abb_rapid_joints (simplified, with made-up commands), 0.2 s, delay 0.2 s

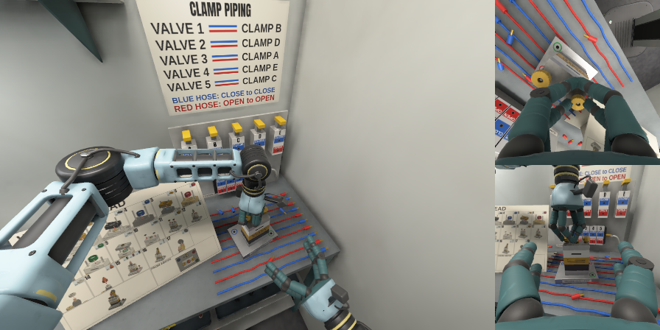R joints -38 37 -22 134 8 10 94, 357 -66 1011, 76 64 7, 64 -77 0, 112, tips 19 -66 131, 19 66 131, -19 66 131, -19 -66 131. L joints 91 25 -95 97 -90 85 -119, 453 48 1007, 0 0 -100, -98 19 0, 0, tips 19 3 130, 19 -4 130, -19 -15 130, -19 16 130. Torso joints 762. Base. Camera 137 13 1474, 77 12 -62, 16 -99 0
T_ROB_R: MoveAbsJ [-38.1,36.7,-22.0,133.8,8.1,9.9,93.7], v10, fine, tool0;
T_ROB_R: g_MoveTo 111.7;
T_ROB_R: Set_thumb [18.6,-65.9,131.1];
T_ROB_R: Set_index [18.6,65.8,131.2];
T_ROB_R: Set_middle [-18.6,65.8,131.2];
T_ROB_R: Set_ring [-18.6,-65.8,131.2];
T_ROB_L: MoveAbsJ [91.3,25.1,-95.3,97.2,-89.8,85.2,-119.0], v10, fine, tool0;
T_ROB_L: g_MoveTo 0.0;
T_ROB_L: Set_thumb [18.6,3.4,130.0];
T_ROB_L: Set_index [18.6,-4.4,130.4];
T_ROB_L: Set_middle [-18.6,-14.5,129.7];
T_ROB_L: Set_ring [-18.6,15.8,130.1];
Set_torso [761.5];
Set_base [0.0,0.0,0.0];

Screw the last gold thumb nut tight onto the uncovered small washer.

T_ROB_R: MoveAbsJ [-38.0,36.7,-22.0,133.9,8.4,9.7,93.5], v10, fine, tool0;
T_ROB_R: Set_thumb [18.6,-65.8,131.2];
T_ROB_R: Set_index [18.6,65.7,131.2];
T_ROB_R: Set_middle [-18.6,65.7,131.2];
T_ROB_R: Set_ring [-18.6,-65.7,131.2];
T_ROB_L: MoveAbsJ [93.0,26.7,-97.0,100.0,-88.6,83.8,-149.0], v60, fine, tool0;
T_ROB_L: Set_thumb [18.6,-4.2,126.3];
T_ROB_L: Set_index [18.6,8.8,123.5];
T_ROB_L: Set_middle [-18.6,-4.2,125.6];
T_ROB_L: Set_ring [-18.6,4.2,125.3];
Set_base [0.1,-0.1,0.0];
